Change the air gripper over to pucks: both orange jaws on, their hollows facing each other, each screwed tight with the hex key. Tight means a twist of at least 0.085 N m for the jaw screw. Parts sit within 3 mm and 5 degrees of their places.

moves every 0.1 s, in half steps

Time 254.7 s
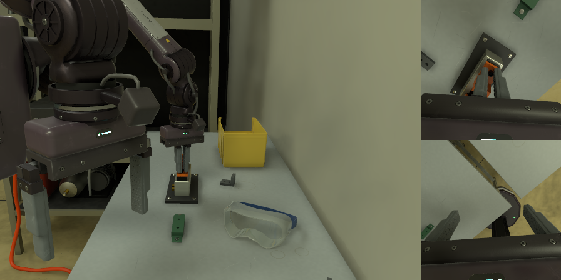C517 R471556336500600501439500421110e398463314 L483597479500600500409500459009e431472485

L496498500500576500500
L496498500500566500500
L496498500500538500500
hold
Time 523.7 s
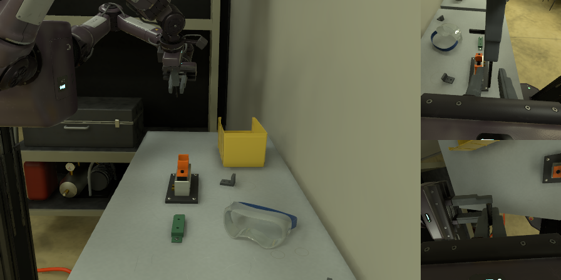C517 R474543531501586551497551414004e433464430 L473550533496549413400500505024e400493621

hold
hold
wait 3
L498498498
hold
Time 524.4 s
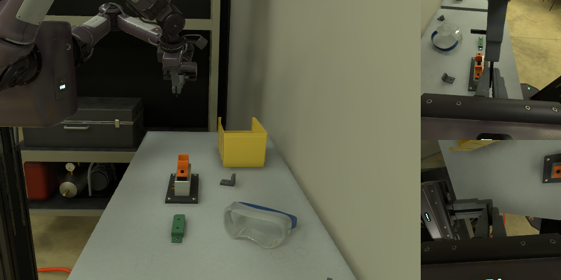C517 R474543531501586551497551414004e433464430 L473550533496549413400499505004e400493621

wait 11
R498498498500500500526
hold
hold
hold
hold
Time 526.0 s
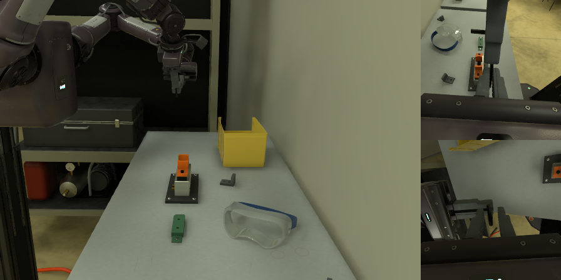C517 R474543531501586550497550414030e433464430 L473550533496549413400500505004e400493621

hold
hold
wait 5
R497486490
R497470480
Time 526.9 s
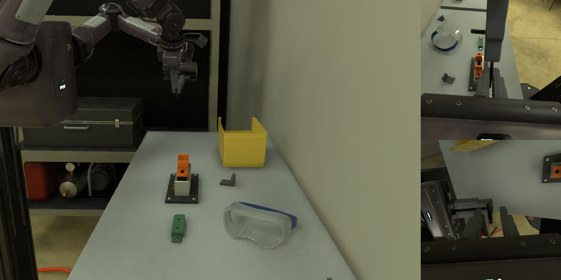C517 R474541530501586550497550414030e432464429 L473550533496549413400500505004e400493621

R496454470
R496446464
R496444464
R496446466
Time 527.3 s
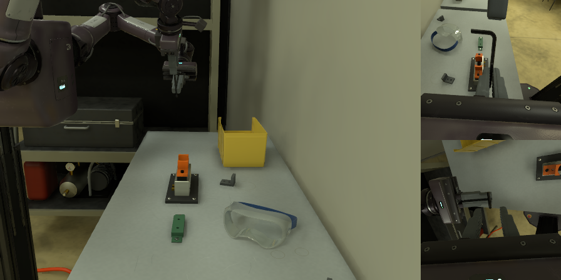C517 R473530523501586551497551414030e426461422 L473550533496549413400500505004e400493621

R498452472
R499464480
R497482488
hold
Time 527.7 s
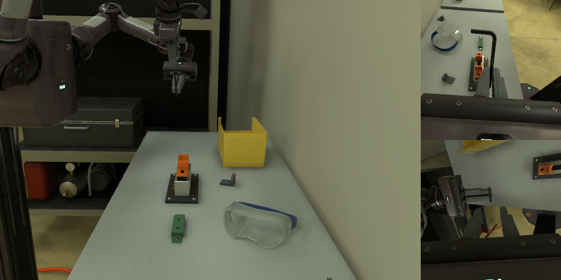C517 R473523519501586551497551414030e422460419 L473550533496549413400500505004e400493621

R498498498
hold
hold
L498502504506494502500
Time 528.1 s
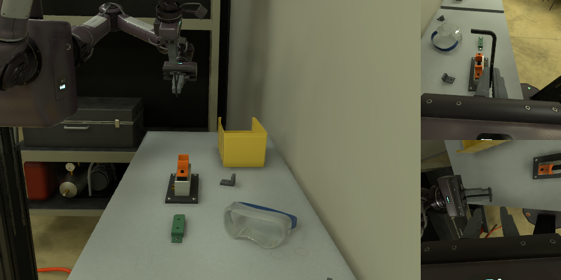C517 R474523519501586550497550414030e422460419 L473550533496550413400499504004e400493621

L499504514510486503500
L501504522514478505500
L502508528518474507500
L502508530520474507500
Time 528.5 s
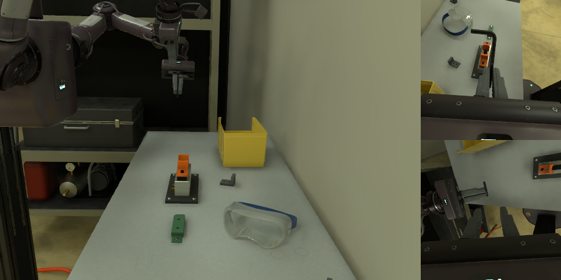C517 R473523520501586550497550414030e423460419 L474552538506558419401496489004e395492622

L502508530520472507500
L502510528520472507500
L502510530520472507500e486492499
L502510532520472507500
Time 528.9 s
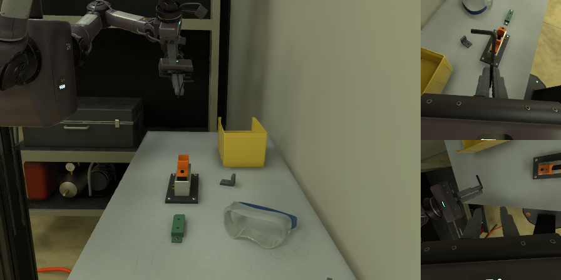C517 R474523519501586551497551414030e423460419 L476554546521572433407494465004e389490623

L500508534520472507500
L500508534521472509500
L500508532521472509500
L500510532520474507500
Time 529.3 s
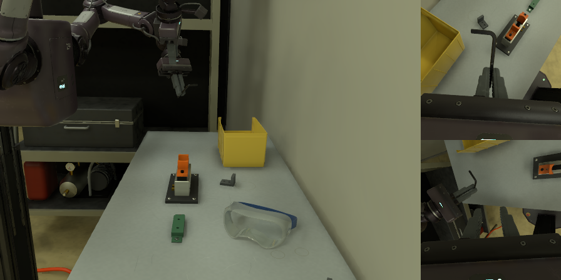C517 R474523519501586550497550414030e423460419 L476557554528582451417496445004e387486621

L498510532520472507500
L496510530517470509500
L496510526513470509500
L498510524509470511500
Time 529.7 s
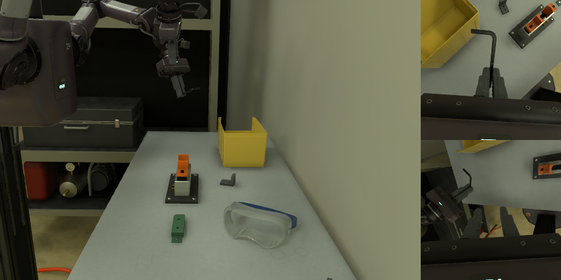C517 R474523519501586550497550414030e423460419 L476559561532589468432498427004e387481618

L497512522507468512500
L495514522505468512500
L495512520503468512500
L495512522503468512500
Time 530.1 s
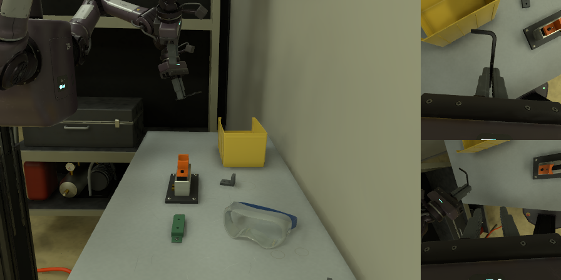C517 R474523519501586550497550414030e423460419 L476563566530593478452494412004e389478616

L493512520505468512500
L491512523505468512500
L493510522503468512500
L493510522503468512500
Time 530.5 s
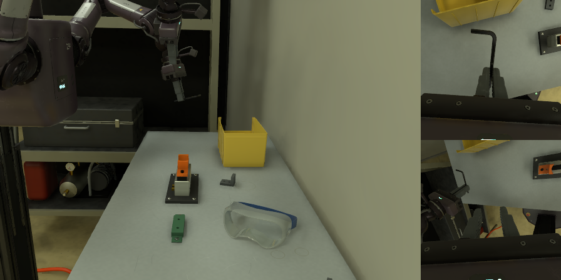C517 R474523519501586550497550414030e423460419 L475566572525596487476493403004e392476614

L495512520505468512500
L495512522505468512500
L495512522503468512500
L493512520503466512500
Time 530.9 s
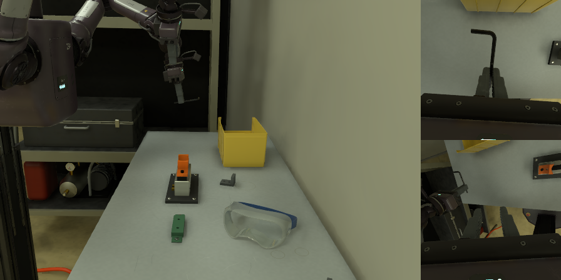C517 R474523519501586550497550414030e423460419 L475569577518598495502495400004e397474611

L491512521505468512500
L491510523505468512500
L491510521503468512500
L493514518503468508500
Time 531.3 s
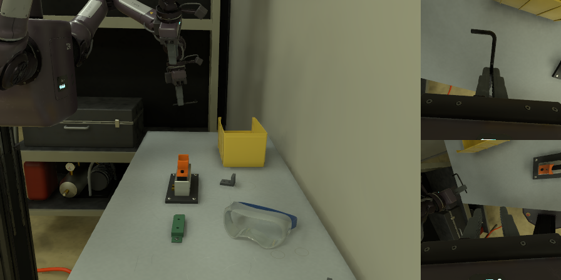C517 R474523519501586550497550414030e423460419 L473572582509600501527499404004e401473609

L495518516500466506500
L495518516498464504500
L493518514498466502500
L495518514498466502500
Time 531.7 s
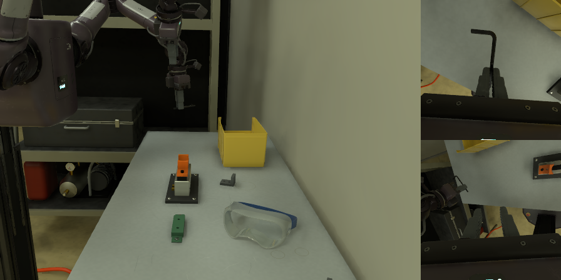C517 R474523520501586550497550414030e423460419 L473577586506600502552499414004e403475610

L495518514498466502500
L495518514500466502500
L495516514500466502500
L497514514498466502500
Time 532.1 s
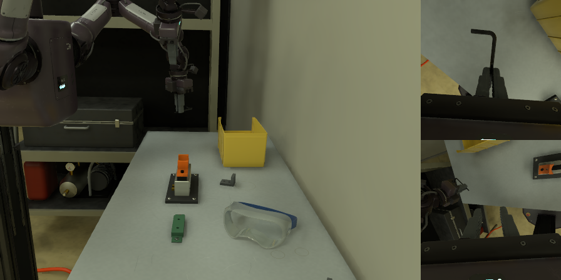C517 R474523519501586550497550414030e423460419 L472581590503600502573499431004e405478612

L497514514498464500500
L495516514498464502500
L495518514498466502500
L497518512498466502500
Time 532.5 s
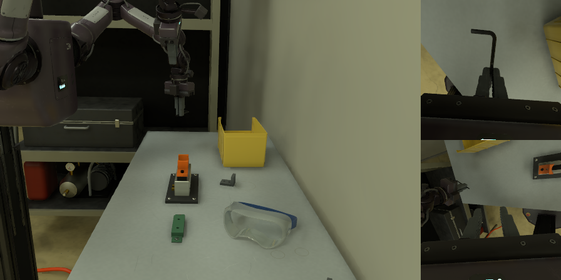C517 R474523520501586550497550414030e423460419 L472585594501600501589499454004e406482614

L497518510498466502500
L497518512498466502500
L497520514498466502500
L497528510500466500500
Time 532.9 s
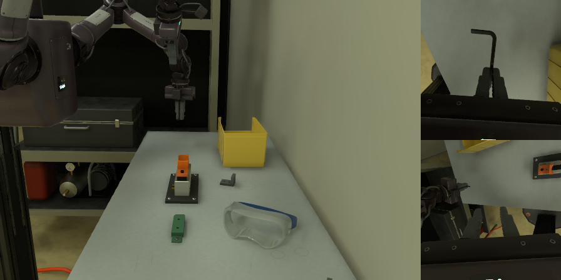C517 R474523519501586550497550414030e423460419 L471590597499600499598500479004e407485616

L496538506500466500500
L498540506500466500500
L498538504500466500500
L494538506502464498500
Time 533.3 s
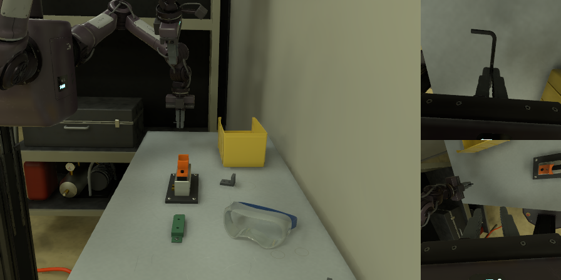C517 R474523519501586550497550414030e423460419 L471600599499600499600501506004e409490617

L495538508502464498500
L496538506500466500500
L496538506500468500500
L496532504500472500500
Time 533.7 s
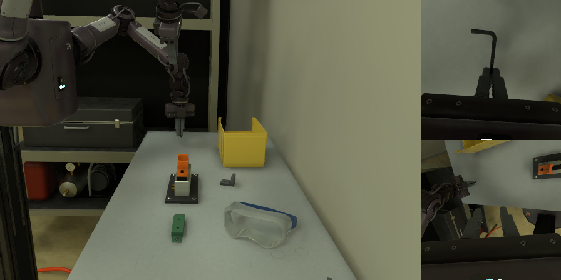C517 R474523519501586550497550414030e423460419 L470609601500600500595501531004e411495619

L496524504500478500500
L496512500
hold
L498496498
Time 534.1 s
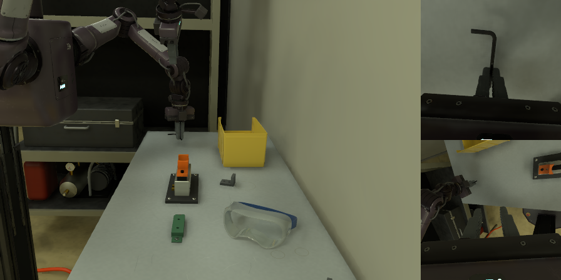C517 R474523519501586550497550414030e423460419 L470611601500600499593501538004e412497619

hold
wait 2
L498500498
L500500498
L500502500
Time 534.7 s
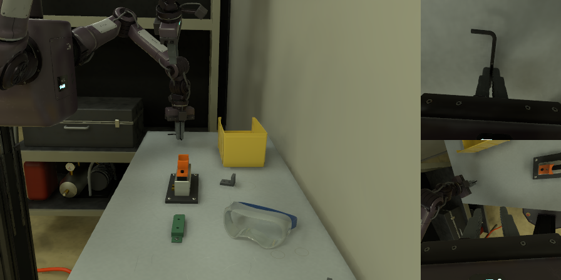C517 R474523519501586550497550414030e423460419 L470611601499600499593501538004e412497619

L498504500
L498506500
L500506498
L500506498
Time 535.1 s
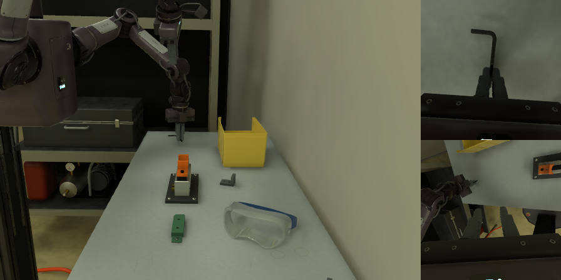C517 R474523519501586550497550414030e423460419 L471613601499600499593501538004e413498619

L498506498
L498506498
L498506498
L498506498
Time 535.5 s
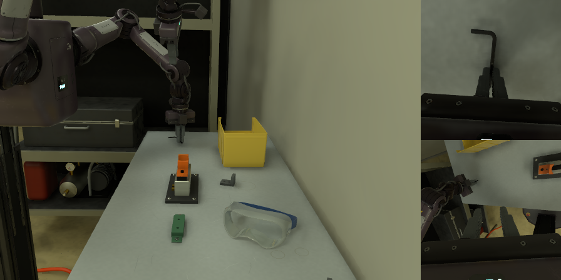C517 R474523519501586550497550414030e423460419 L471615601499600499593501538004e414499618

L498506498
L500506498
L500506498
L498504498
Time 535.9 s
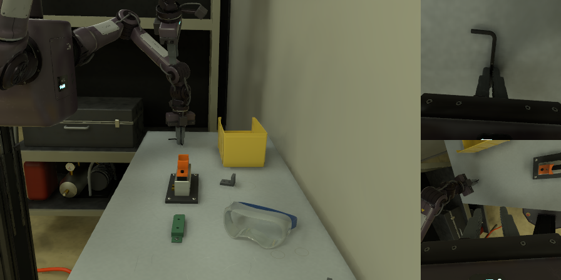C517 R474523519501586550497550414030e423460419 L471617601499600499593501538004e415499618

L498502500
L498498498
hold
hold
hold
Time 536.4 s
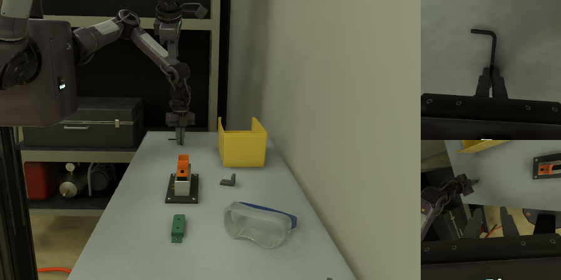C517 R474523519501586550497550414030e423460419 L471617601499600499593501538004e415499618

hold
hold
L498498500500500500524
hold
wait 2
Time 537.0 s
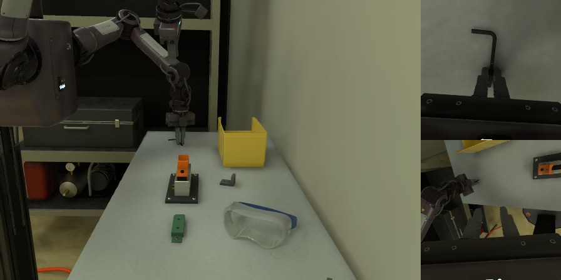C517 R474523519501586550497550414030e423460419 L471617601499600499593501538016e415499618

hold
hold
hold
hold
L498496498
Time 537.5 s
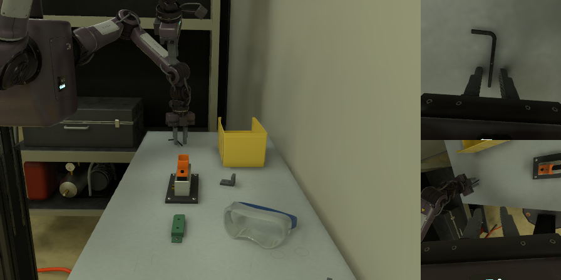C517 R474523519501586550497550414030e423460419 L471617602499600499593501538028e415499618

L500490496
L500482496
L498472498
L496460500
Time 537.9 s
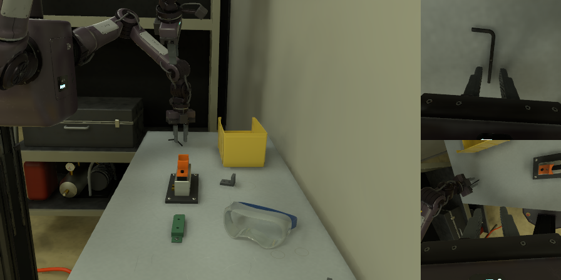C517 R474523519501586550497550414030e423460419 L471614601499600499593501538028e414498618

L500446498
L500436500
L498426500
L498420500
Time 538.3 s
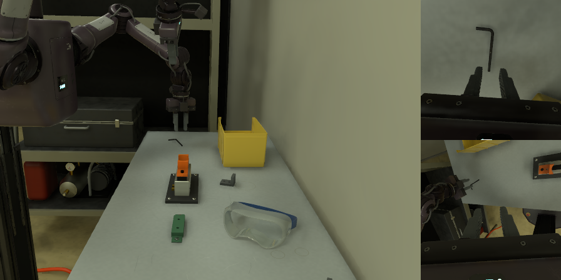C517 R474523519501586550497550414030e423460419 L471600602500600499593500538028e408493619

L498424500
L496434500
L496446498
L498460498
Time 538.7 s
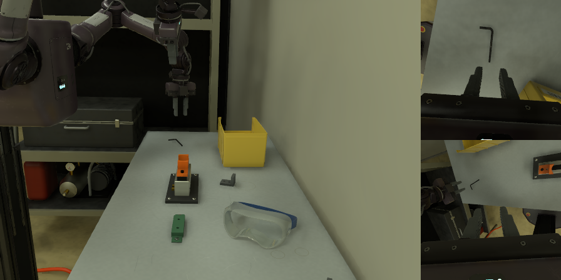C517 R474523519501586550497550414030e423460419 L471585602500600499593501538028e403488619

L498474498
L498484498
L498490498
L498496498
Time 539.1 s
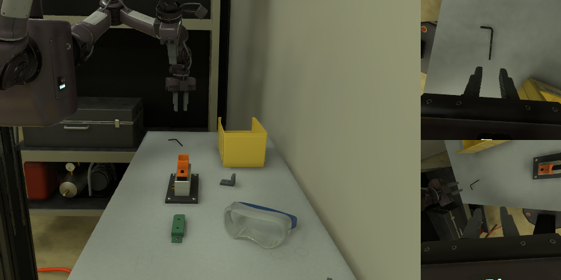C517 R474523519501586550497550414030e423460419 L471582602499600499593501538028e402487618

hold
hold
hold
hold
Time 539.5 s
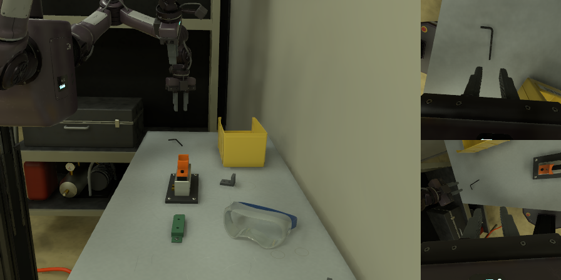C517 R474523519501586550497550414030e423460419 L471582602499600499593501538028e403487618

hold
hold
hold
hold
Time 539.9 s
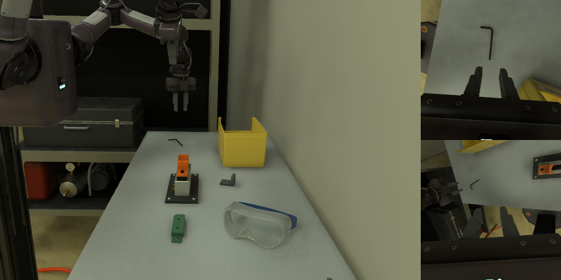C517 R474523519501586550497550414030e423460419 L471582602499600499593501538028e403487618

done
